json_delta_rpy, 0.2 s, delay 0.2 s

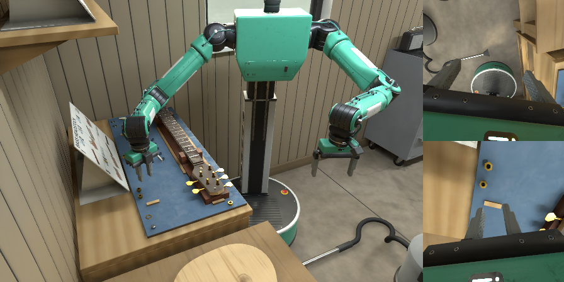R 615 -523 127, 0 0 -100, -75 66 0, 32. L 702 130 197, 0 0 -100, 0 -100 0, 110. Base. Camera 1524 -258 833, -85 -1 -52, 0 100 -2

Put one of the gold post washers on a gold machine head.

{"right": {"position": {"x": 32.4, "y": 5.1, "z": -14.0}, "rotation": {"roll": -0.1, "pitch": -0.1, "yaw": 1.8}}, "left": {"position": {"x": 0.2, "y": 0.4, "z": -0.1}}, "base": {"forward": 0.1, "left": 0.0, "turn_left": 0.0}}
